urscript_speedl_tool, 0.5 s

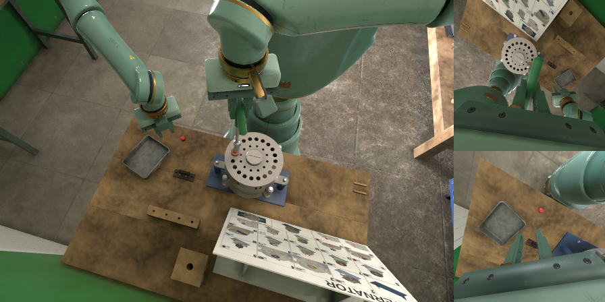R -182 682 373, 0 100 1, 91 0 42, 26. L 25 417 271, 1 100 0, -100 1 -10, 14. Base. Camera 1574, 0 91 41, 100 0 0

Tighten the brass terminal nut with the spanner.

speedl(in_tool([0.000, 0.000, 0.000, 0.00, 0.00, 0.00]), a=5) # right
rq_move(195) # right
speedl(in_tool([-0.013, 0.002, 0.016, 0.00, 0.00, 0.23]), a=5) # left
rq_move(255) # left
set_base([0.000, 0.000, 0.000])
